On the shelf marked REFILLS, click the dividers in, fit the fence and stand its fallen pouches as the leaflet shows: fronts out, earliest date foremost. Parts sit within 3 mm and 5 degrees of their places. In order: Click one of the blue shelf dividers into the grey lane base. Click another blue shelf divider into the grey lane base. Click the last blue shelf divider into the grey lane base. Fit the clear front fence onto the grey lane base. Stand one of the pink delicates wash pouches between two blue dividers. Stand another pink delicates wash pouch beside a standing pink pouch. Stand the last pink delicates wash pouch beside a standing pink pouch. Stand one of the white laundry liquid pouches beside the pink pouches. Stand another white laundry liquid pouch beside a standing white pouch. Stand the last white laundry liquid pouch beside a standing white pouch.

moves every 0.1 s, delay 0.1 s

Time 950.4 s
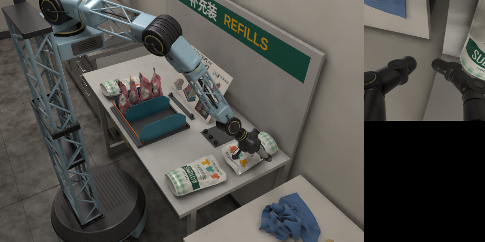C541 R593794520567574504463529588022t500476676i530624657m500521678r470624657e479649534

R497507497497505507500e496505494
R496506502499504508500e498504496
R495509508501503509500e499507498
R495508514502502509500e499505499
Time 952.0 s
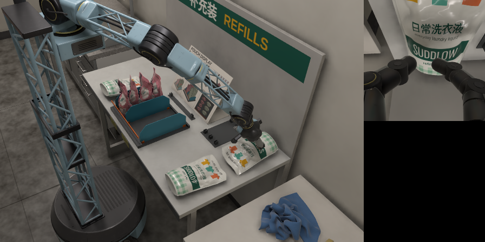C541 R587797548536589528452492588022t500476676i530624657m500521678r470624657e476657529

R501492516506497500500
R500493513505497500500
R500495510504498500500
R500497506503498500500
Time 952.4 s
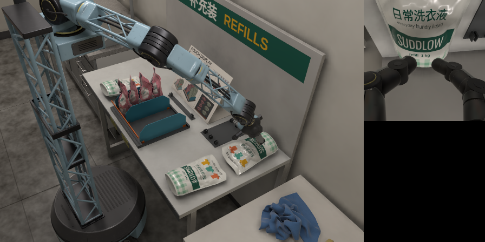C541 R587794554535586537449484585022t500476676i530624657m500521678r470624657e475658529

R500498503e500500501
R500499501
hold
hold
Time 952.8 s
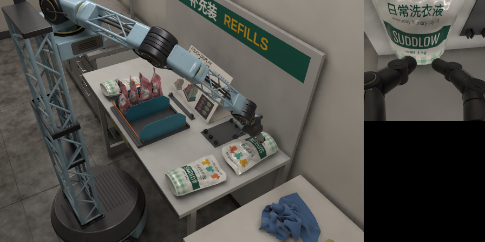C541 R587793555534586539448483584022t500476676i530624657m500521678r470624657e475658529

hold
hold
Rt500495502i500498502m500506502r500498502
Rt500480506i500489509m500525506r500489509
Rt500455506i500479515m500545505r500478515
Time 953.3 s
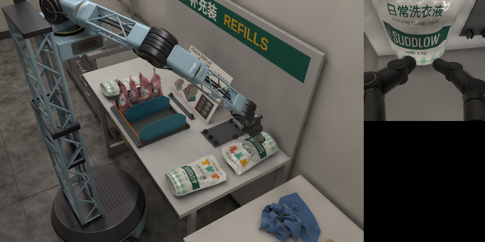C541 R587793555534586539448483584029t500473677i530623658m500525679r470624658e475658529

Rt500440498i500471517m500548500r500471517
Rt500452495i500477512m500544494r500477512
Rt500473494
Rt500486495m500514496
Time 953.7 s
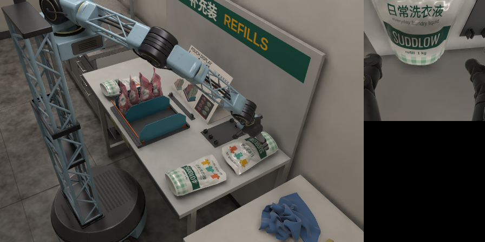C541 R587793555534586539448483584143t500416679i530594677m500582681r470594677e475658529

Rt500492497
Rt500496498
R500503500
R499509500
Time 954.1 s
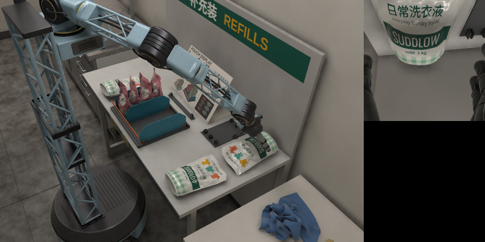C541 R587793555534586539448483584152t500408676i530591678m500590678r470591678e475658529

R499519500t500499500
R499528500
R499537501
R499541501
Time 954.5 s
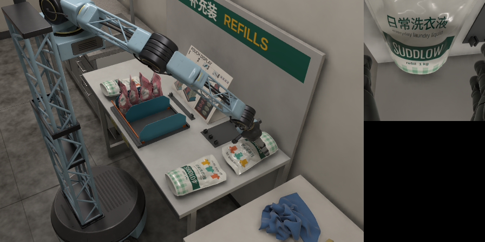C541 R587802555534586539448483584152t500407676i530591678m500590678r470591678e475665530

R499538501
R499531500
R499522500499500499500
R500515500
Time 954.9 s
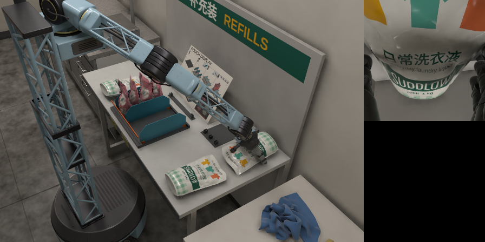C541 R587816555534586539448482583152t500407676i530591678m500590678r470591678e475681535

R500508500
hold
hold
hold
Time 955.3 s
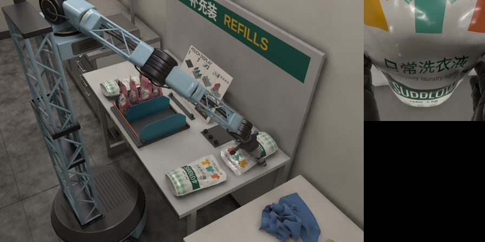C541 R587819555534586538448483584152t500407676i530591678m500590678r470591678e475685537

hold
hold
Ri500499500
Ri500499501
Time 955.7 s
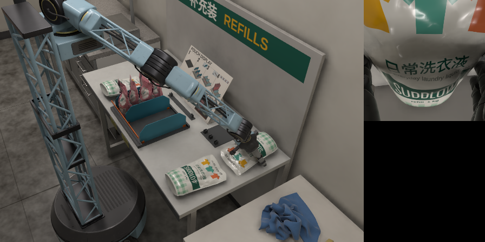C541 R587819555534586538448484584152t500407676i530591678m500590678r470591678e475685537

R500500500i500499501
Rt500503500i500497500m500498500r500497500
Rt500506500i500493500m500494500r500494500
R501501500t500509500i500491500m500491500r500492500
Rt500511500i500489500m500490500r500491500
Rt500512500i500488500m500489500r500490500
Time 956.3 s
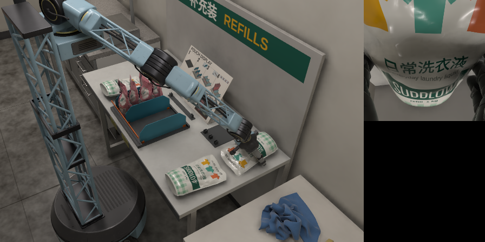C541 R587819555535586538448484584150t500411676i530585678m500584678r470584678e475685537

Rt500511500i500488500m500488500r500489500
Rt500510501i500488501m500487501r500489500
Rt500509501i500493501m500487501r500488500
Rt500499501i500500501m500486501r500487500
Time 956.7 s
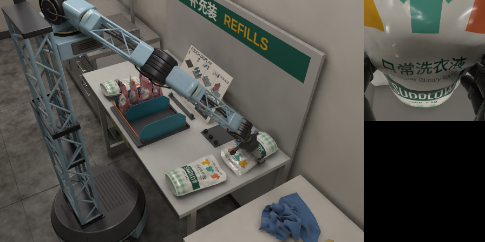C541 R587819556535586538448484584130t500421675i530574677m500574677r470573678e475685538

R500500499t500495500m500499500r500487500
Rr500486500
Rt500504501m500498501r500498501
Rt500516502i500493501m500491501r500495501
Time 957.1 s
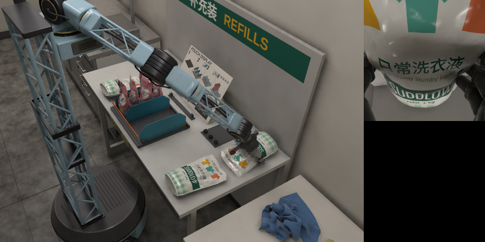C541 R587819556534586538448484584131t500417675i530576678m500571678r470564677e475685538

R500499498t500525503i500488502m500486501r500490501
Rt500528502i500485502m500484501r500485501
R501499498t500524501i500487501m500485500r500485500
R501499499t500520500i500489500m500487500r500486500
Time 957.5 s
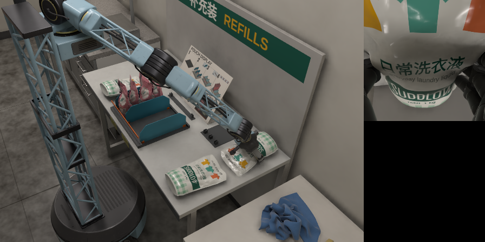C541 R587819556534586538448483584109t500432677i530568679m500564678r470563678e475685537

Rt500518499i500490500m500487500r500486500
R500499499t500519499i500489500m500486500r500484500
Rt500520498i500488500m500485500r500484499
R500499500t500520498i500488500m500485499r500483499
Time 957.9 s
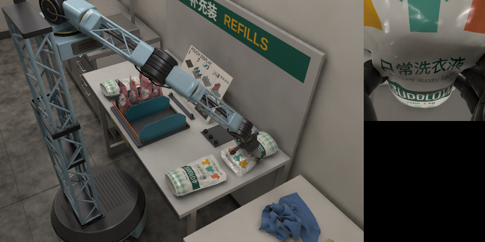C541 R587819555534586538448484584094t500440677i530561678m500557678r470557678e475684537

R500499500t500520498i500488500m500485499r500483499
Rt500520498i500488500m500485499r500483499
Rt500520498i500487499m500485499r500483498
Rt500521497i500486499m500484499r500482498
